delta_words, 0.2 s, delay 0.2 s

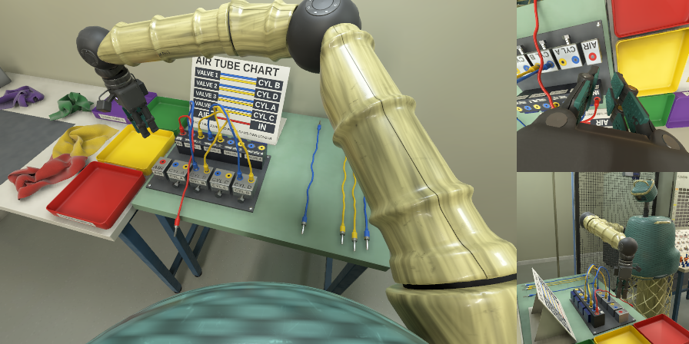R -339 451 571, 6 100 6, -74 0 67, 24. Camera 1454, 0 76 65, 100 0 0

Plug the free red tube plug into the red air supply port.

R left 16 up 6 near 70 tipnear 4 ccw 9 tipleft 3
